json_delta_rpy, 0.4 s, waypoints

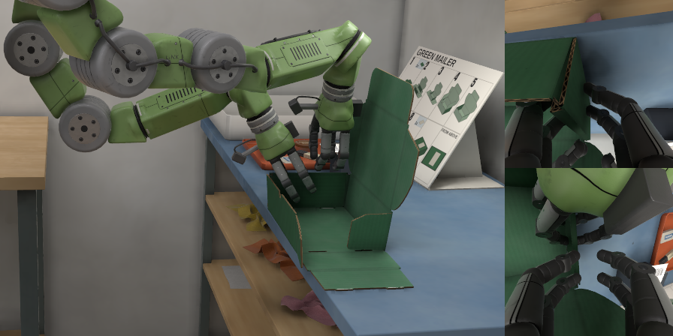R 614 136 103, 3 34 -94, 2 94 34, 22, tips 18 -19 147, 18 19 146, -18 19 147, -18 -19 147. L 570 136 39, 52 -9 -85, 15 99 -1, 5, tips 19 -1 145, 18 -22 144, -18 -18 145, -18 2 145. Base. Camera 94 -1412 531, 22 94 -27, 97 -22 5

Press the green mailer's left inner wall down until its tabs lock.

{"right": {"position": {"x": -0.7, "y": -0.7, "z": -15.9}, "grip": 0.18, "thumb": {"thumb_x": 0.3, "thumb_y": 0.2, "thumb_z": 0.1}, "index": {"index_x": 0.0, "index_y": -0.1, "index_z": 0.5}, "middle": {"middle_x": 0.0, "middle_y": 0.1, "middle_z": -0.3}, "ring": {"ring_x": 0.0, "ring_y": -0.1, "ring_z": 0.0}}, "left": {"position": {"x": 0.0, "y": -0.1, "z": 0.1}, "grip": 0.03, "thumb": {"thumb_x": 0.0, "thumb_y": -0.5, "thumb_z": -0.7}, "index": {"index_x": 0.0, "index_y": 0.0, "index_z": -0.9}, "middle": {"middle_x": 0.0, "middle_y": 6.3, "middle_z": -1.8}, "ring": {"ring_x": 0.0, "ring_y": -7.3, "ring_z": -3.8}}}
